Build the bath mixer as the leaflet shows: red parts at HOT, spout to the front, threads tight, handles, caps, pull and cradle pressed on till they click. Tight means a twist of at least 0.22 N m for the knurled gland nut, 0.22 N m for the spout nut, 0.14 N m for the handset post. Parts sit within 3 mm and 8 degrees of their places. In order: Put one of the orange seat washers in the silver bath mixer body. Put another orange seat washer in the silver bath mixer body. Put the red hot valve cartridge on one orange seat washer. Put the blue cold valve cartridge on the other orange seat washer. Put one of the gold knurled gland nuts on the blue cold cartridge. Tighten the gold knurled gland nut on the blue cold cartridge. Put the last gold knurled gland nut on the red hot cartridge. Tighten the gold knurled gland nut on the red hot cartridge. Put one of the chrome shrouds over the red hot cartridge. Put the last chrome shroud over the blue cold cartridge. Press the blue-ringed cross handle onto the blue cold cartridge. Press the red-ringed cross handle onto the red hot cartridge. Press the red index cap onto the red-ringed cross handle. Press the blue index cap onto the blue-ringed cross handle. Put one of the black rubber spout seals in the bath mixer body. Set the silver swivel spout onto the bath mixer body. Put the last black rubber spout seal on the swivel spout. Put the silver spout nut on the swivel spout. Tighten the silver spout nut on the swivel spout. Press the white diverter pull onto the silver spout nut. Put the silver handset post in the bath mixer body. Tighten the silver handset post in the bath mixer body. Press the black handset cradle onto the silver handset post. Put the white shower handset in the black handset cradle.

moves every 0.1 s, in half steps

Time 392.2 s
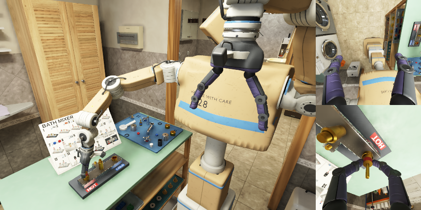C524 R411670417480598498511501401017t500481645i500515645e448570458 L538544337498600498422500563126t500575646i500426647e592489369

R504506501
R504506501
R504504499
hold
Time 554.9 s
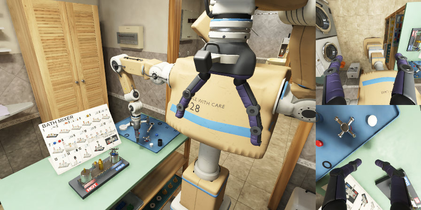C524 R468674497500600501524501403033t500475646i500524646e449550504 L528544325498600498421500562126t500575646i500426647e582489356

R531528543
R519514524500498500500
R509504509500498500500
hold
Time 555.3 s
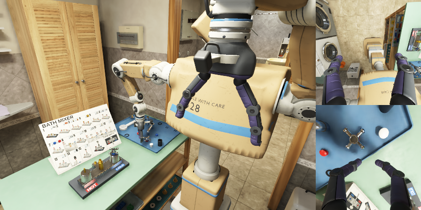C524 R472678503500600501527501404033t500475646i500524646e450556505 L528544324498600498421500562126t500575646i500426647e582489356

R504498500
hold
B496500500
B485500500
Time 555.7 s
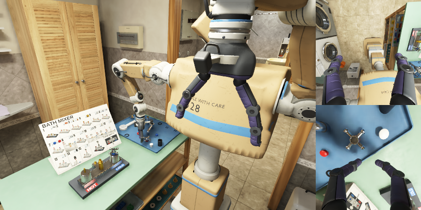C524 R473678503500600501527501404033t500475646i500524646e451556506 L528544325499600498421500562126t500575646i500426647e582489357

B471500500
B463501499
B466501499
B478500500
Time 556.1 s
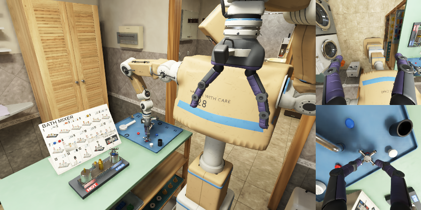C524 R484678516500600500526500404033t500475646i500524646e459557516 L539543338498600498422500562126t500575646i500426647e591489367

hold
hold
hold
R504496502
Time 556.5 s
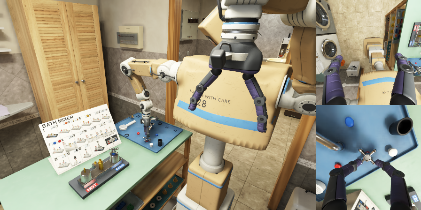C524 R482678514500600501526501404033t500475646i500524646e460556517 L537545336499600499422500562126t500575646i500426647e591489369

hold
hold
hold
hold
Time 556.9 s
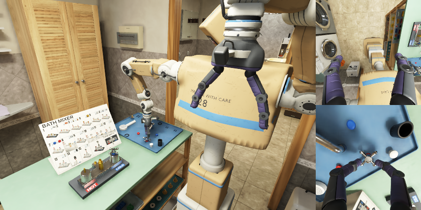C524 R483678516500600501526501404033t500475646i500524646e460556517 L538544337498600498422500562126t500575646i500426647e592489369

hold
R502500500
R502512500
R502526500
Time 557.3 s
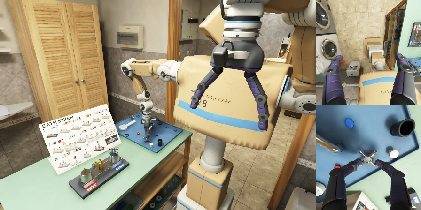C524 R482680515500600500526501404033t500475646i500524646e460557517 L538544337498600498422500562126t500575646i500426647e592489369

R500530500500498500500t500507498i500490497
R500528498t500503500i500497500
R500516498t500510497i500486496
Rt500498501i500503502
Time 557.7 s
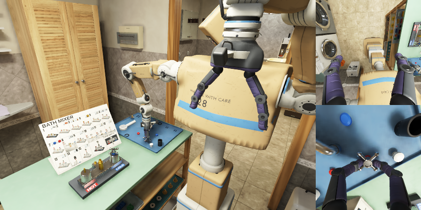C524 R482685515500600500527500404019t500481645i500516645e461563518 L538544337498600498422500562126t500575646i500426647e592489369

R502498500
Rt500501500i500497500
Rt500515495i500479492
Rt500525489i500465481
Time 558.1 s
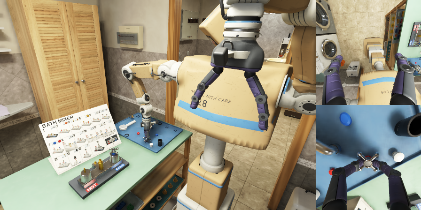C524 R482685515500600501527501404016t500482645i500515645e461563518 L538544337498600498422500562126t500575646i500426647e592489369

Rt500501500i500498500
Rt500507498i500488496
Rt500510496i500484494
hold
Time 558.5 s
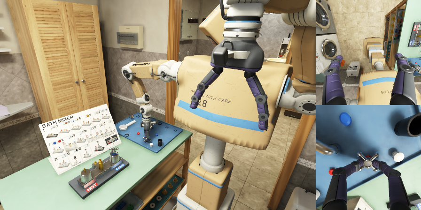C524 R482685515500600501527501404016t500482645i500515645e461563518 L538544337498600498422500562126t500575646i500426647e592489369

Rt500512495i500483493
Rt500512496
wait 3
R504482498
R499462492
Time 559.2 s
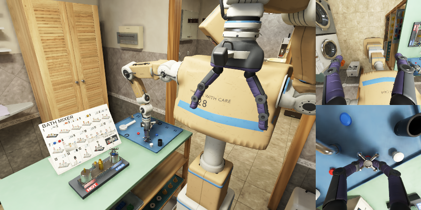C524 R482684515500600501527501404016t500482645i500515645e461562517 L538544337498600498422500562126t500575646i500426647e592489369

R483444474
R466436454500502500500
R454440437500504498500t500515494i500479491
R447448426500504498500t500518492i500475488
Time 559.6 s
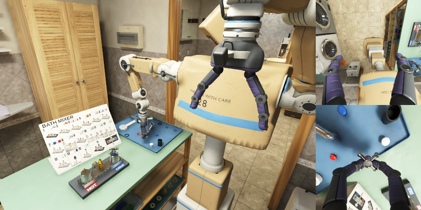C524 R475672505500600501526501403016t500482645i500515645e459549516 L538544337498600498422500562126t500575646i500426647e592489369

R444454422500504500500t500520491i500472486
R447454424500504500500t500523489i500468483
R447450424t500525487i500465479
R447448424500504500500t500526486i500464478
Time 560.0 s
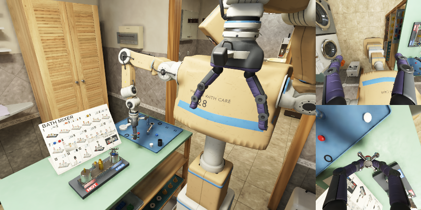C524 R463663489500600501523500403015t500483645i500514645e459542515 L538544337498600498422500562126t500575646i500426647e592489369

R444452420
R442456418500504500500
R442460420502504500500
R442462418502504500500
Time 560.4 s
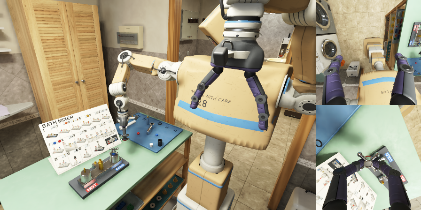C524 R450653471500600500520500402014t500484645i500515645e457549513 L538544337498600498422500562126t500575646i500426647e592489369

R444468416500504500500
R444472414500504500500e473588439
R453478423502504500500e467550427
R458482434502502502500e467514427
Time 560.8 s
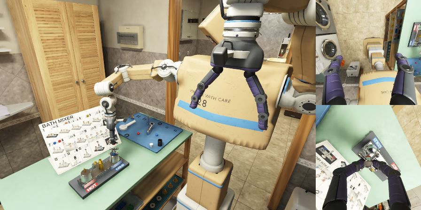C524 R438648454502600500517500401014t500484645i500515645e451564502 L538544337498600498422500562126t500575646i500426647e592489369

R461486446e472494437
R454488437500502502500e473494427
R445488424500504502500e473492409
R437488413500504502500e478488396
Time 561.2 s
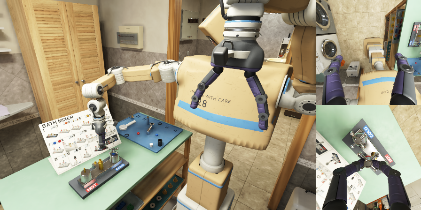C524 R428646440502600501515501401014t500484645i500515645e446563486 L538544337498600498422500562126t500575646i500426647e592489369

R435488409500504502500e484478385
R439490412500504502500e494476378
R442492414500504502500e508478366
R456504437498502504500e511492390
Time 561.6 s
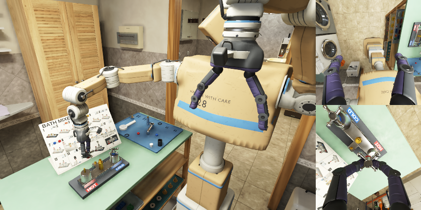C524 R414645421503600501512501401014t500484645i500515645e444558460 L538544337498600498422500562126t500575646i500426647e592489369

R478516464e512506432
R495522489e508510467
R502520498
R504510502
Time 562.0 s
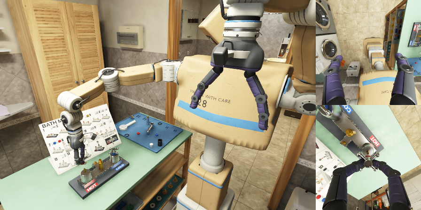C524 R410649416501600501512501401014t500484645i500515645e446559452 L538544337498600498422500562126t500575646i500426647e592489369

hold
hold
hold
R506496501
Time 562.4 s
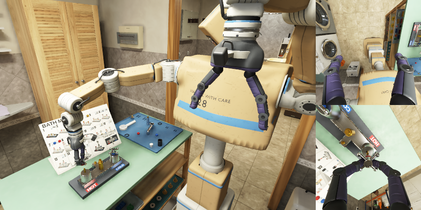C524 R410650416500600501512500401014t500484645i500515645e446559452 L538544337498600498422500562126t500575646i500426647e592489369

hold
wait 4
R508494503
hold
hold
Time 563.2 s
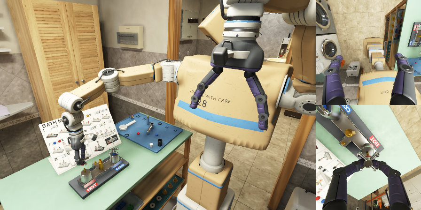C524 R411650417500600501512501401014t500484645i500515645e446559453 L538544337498600498422500562126t500575646i500426647e592489369

hold
R507510505500504500500
R509524507500506500500
R509526505
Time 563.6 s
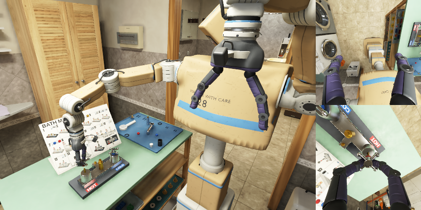C524 R411653417501600501509501400014t500484645i500515645e446561453 L538544337498600498422500562126t500575646i500426647e592489369

R506518503
R504508502
hold
hold
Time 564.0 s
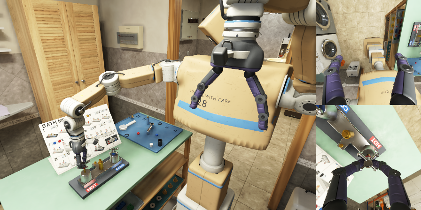C524 R411656417501600501509500400014t500484645i500515645e446563452 L538544337498600498422500562126t500575646i500426647e592489369

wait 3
R504498502
R504500500
R506502499
R506504499
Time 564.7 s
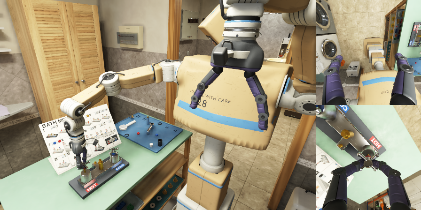C524 R411657417501600501509501400014t500484645i500515645e447563451 L538544337498600498422500562126t500575646i500426647e592489369

R506506501
R504506502
R504506502
R506506501
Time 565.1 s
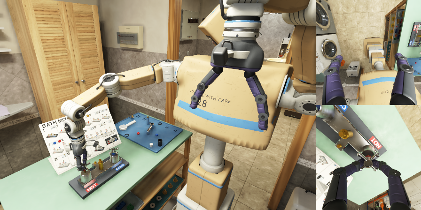C524 R411659417501600501509500400014t500484645i500515645e447565450 L538544337498600498422500562126t500575646i500426647e592489369

R506504503
R506504503
R506504503
R506506503
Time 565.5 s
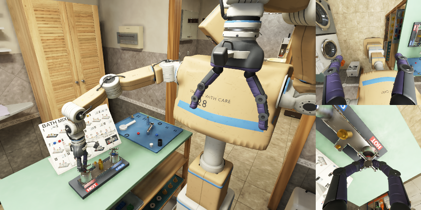C524 R411661417501600500509500400014t500484645i500515645e448566450 L538544337498600498422500562126t500575646i500426647e592489369

R506506503
R506506503
R506506503
R506506503
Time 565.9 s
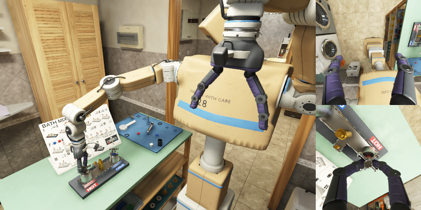C524 R411663417500600500509500400014t500484645i500515645e448567449 L538544337498600498422500562126t500575646i500426647e592489369

hold
R504494502
R506494503
hold
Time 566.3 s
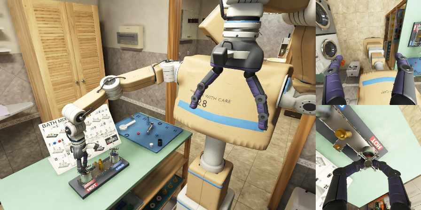C524 R411663417501600500509500400014t500484645i500515645e448567449 L538544337498600498422500562126t500575646i500426647e592489369

R506496503
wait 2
R506498503t500519491i500471485
Rt500507497i500489496
Rt500499500i500501500
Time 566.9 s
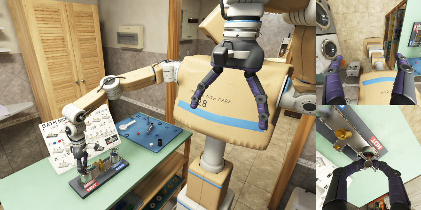C524 R411663417501600500509500400016t500483645i500516646e448567449 L538544337498600498422500562126t500575646i500426647e592489369

Rt500497500i500503500
Rt500495500i500504500
Rt500492501i500507500
Rt500495501i500507501
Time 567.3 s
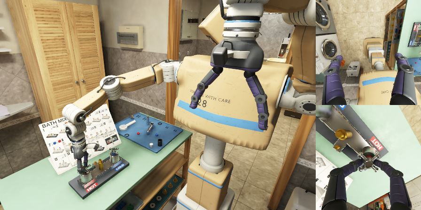C524 R411663417501600501509501400029t500476645i500522646e448567449 L538544337498600498422500562126t500575646i500426647e592489369

Ri500505501
hold
hold
R506492501t500499500
R506478503
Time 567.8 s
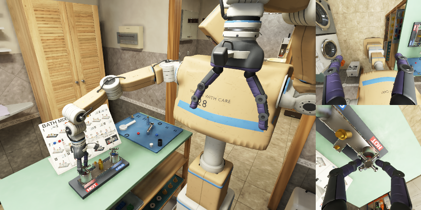C524 R411662417501600501509501400034t500475646i500525647e448567449 L538544337498600498422500562126t500575646i500426647e592489369

R507462509
R515454528500508500500
R528454551500516500500
R539464576500522500500
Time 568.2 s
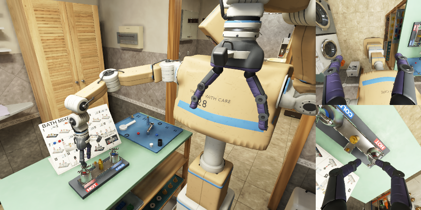C524 R414654424500600500502500400034t500474646i500525647e444562462 L538544337498600498422500562126t500575646i500426647e592489369

R545478591500528498500
R548488599500530498500
R546494597500530498500
R546494599500530498500
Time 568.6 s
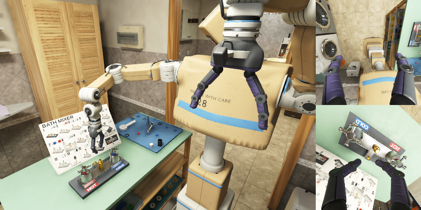C524 R423652445500600500480500402034t500474646i500525647e445560486 L538544337498600498422500562126t500575646i500426647e592489369

R548494603502530498500
R546498599502530498500
R544504602500530498500
R543512596500528498500
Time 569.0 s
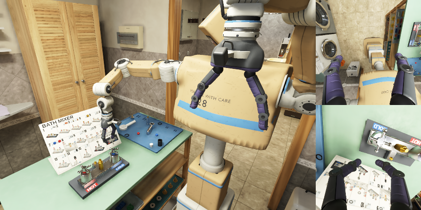C524 R432653467500600500459500409034t500474646i500525647e453556507 L538544337498600498422500562126t500575646i500426647e592489369

R545520593500530500500
R545524593500530500500
R547526593500528500500e545480553 Le492504501
R547526593500528500500e542486547
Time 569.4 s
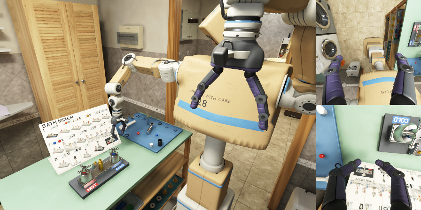C524 R442659487500600501440501420034t500474646i500525647e462551520 L538544337498600498422500562126t500575646i500426647e591489369

R549528591498528500500
R549528595498528500500
R547526595500528500500
R543526594500528500500
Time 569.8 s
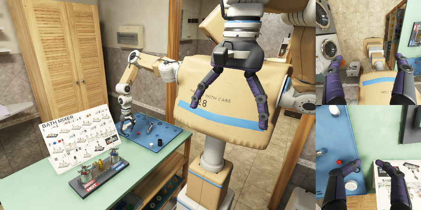C524 R451665507501600500424501435034t500474646i500525647e470547527 L538544337498600498422500562126t500575646i500426647e591489369

R543528594500528500500
R543528592500528500500e520506516
R543528592500526500500e518510514
R537524574498522502500e511512509
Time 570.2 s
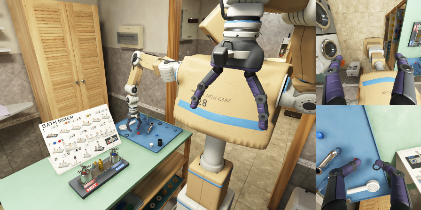C524 R460672527501600500413501451034t500474646i500525647e475547531 L538544337498600498422500562126t500575646i500426647e591489368

R527516557500518502500e496506496
R518512548502516502500e454506465
R517516540500514500500e431520444
R517526524e435544441
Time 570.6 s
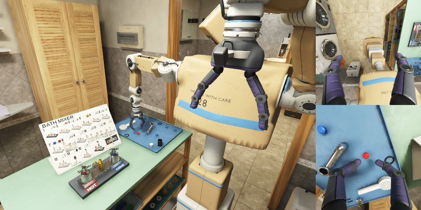C524 R464676537501600500408501461034t500474646i500525647e467550525 L538544337498600498422500562126t500575646i500426647e591489369

R513530511
R509522505
R506514501
hold
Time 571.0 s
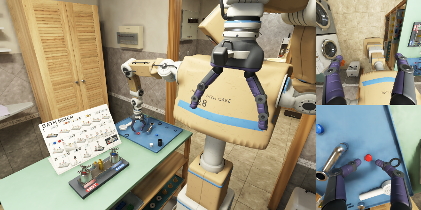C524 R465681537501600500408501461034t500474646i500525647e461558518 L538544337498600498422500562126t500575646i500426647e591489368

hold
hold
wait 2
R500498500
R498498500
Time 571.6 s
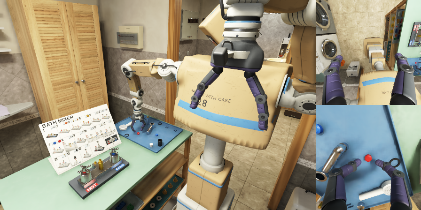C524 R464681537501600500408501461034t500474646i500525647e461558518 L538544337498600498422500562126t500575646i500426647e591489368

hold
hold
R502510498
R502522498t500504500i500496500
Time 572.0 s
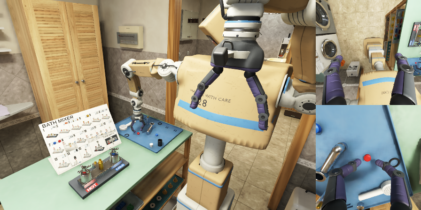C524 R464683537501600500408500461034t500474646i500525647e460560517 L538544337498600498422500562126t500575646i500426647e591489368

R502526500t500504499i500492498
R502524502t500503501i500497500e499532488
R504514502t500505499i500491498
Rt500499501i500501501
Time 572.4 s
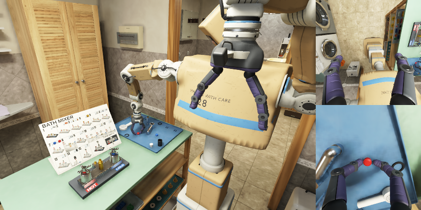C524 R464688537501600500408501461024t500479646i500519646e460566515 L538544337498600498422500562126t500575646i500426647e591489368

Rt500499501i500502501
Rt500504501i500497501
Rt500509501
R504500498t500505500
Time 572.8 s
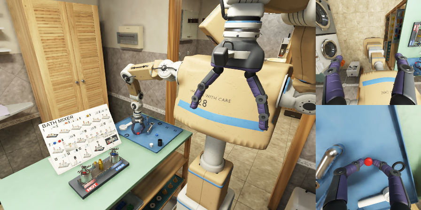C524 R464687537501600500408501461018t500483647i500517647e460566515 L538544337498600498422500562126t500575646i500426647e591489369

Rt500502499i500499499
Rt500508496i500488495
Rt500515493i500478490
Rt500521490i500472486
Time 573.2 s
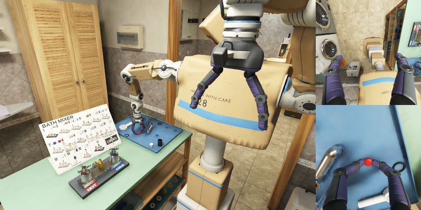C524 R464688537501600500408501461015t500483646i500515646e460566515 L538544337498600498422500562126t500575646i500426647e591489369

Rt500520491i500474487
hold
R500496498
R502482498i500474487
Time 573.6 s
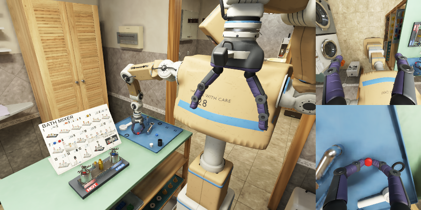C524 R464687537501600500408501461014t500484645i500515646e460566515 L538544337498600498422500562126t500575646i500426647e591489369

R501464494
R491452473500492500500
R482446448500484500500e513426523 Le496502502
R471448425500478500500
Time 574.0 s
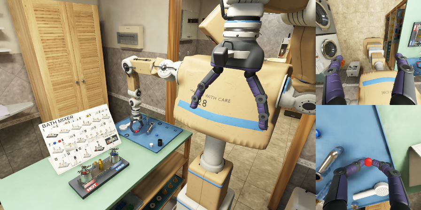C524 R461678529500600500411501454014t500484645i500515646e462554519 L538544337498600498422500562126t500575646i500426647e591489368

R462452414500472500500
R459458406498472498500
R461458408500472498500
R461458408500472500500
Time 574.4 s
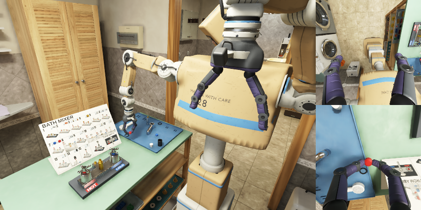C524 R452669509501600500423501436014t500484645i500515646e463545521 L538544337498600498422500562126t500575646i500426647e591489369

R463460412500472500500
R463460412500472500500
R463460408500472500500
R463462410500472498500
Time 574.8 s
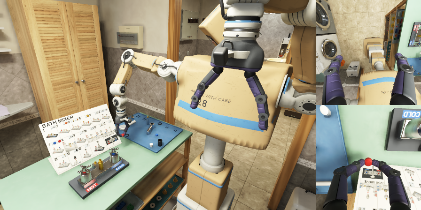C524 R443661490500600500438500421014t500484645i500515646e462545519 L538544337498600498422500562126t500575646i500426647e591489369

R461466412500472498500
R459468410500472500500
R459466408502472500500
R460470404502472500500
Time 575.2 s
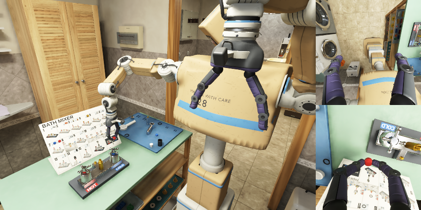C524 R434654470501600500456501410014t500484645i500515646e456554512 L538544337498600498422500562126t500575646i500426647e591489369

R460476398500470500500
R460482398500470502500e462548416
R460486400500470502500e462532404
R458488400500470502500e465520393
